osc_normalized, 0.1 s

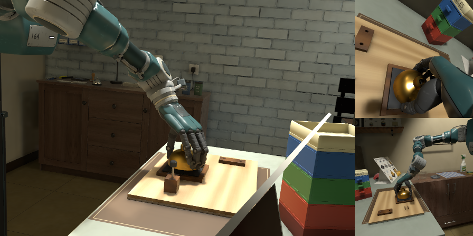R 558 -63 47, 0 1 -100, 92 -39 0, 75, tips 15 3 125, 21 93 126, 4 93 125, -13 90 122, -28 91 108. Base. Camera 714 -890 321, -21 96 -20, 97 23 8

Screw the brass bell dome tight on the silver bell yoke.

[0.002, 0.000, 0.004, -0.005, -0.003, -0.331, -0.25, 0.000, 0.000, 0.000, 0.000, 0.000, 0.000, 0.000, 0.000, 0.000, 0.000, 0.000, 0.000, 0.000, 0.000, 0.000, 0.000, 0.000, 0.000]
